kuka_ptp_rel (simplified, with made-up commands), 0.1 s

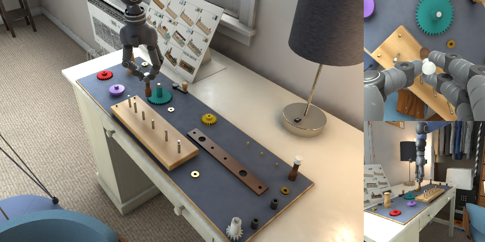R joints 113 31 -124 118 -63 5 -153, 671 -140 159, 4 -2 -100, 84 -55 5, 1, tips 0 -12 176, 15 15 178, -15 7 177. Torso joints 705. Base. Camera 402 -949 701, 33 67 -66, 89 -45 -1

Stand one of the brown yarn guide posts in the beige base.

PTP_REL {A1 -0.01, A2 -1.52, A3 0.14, A4 0.77, A5 0.48, A6 -0.41, A7 -0.99}
GRIP(0.2)
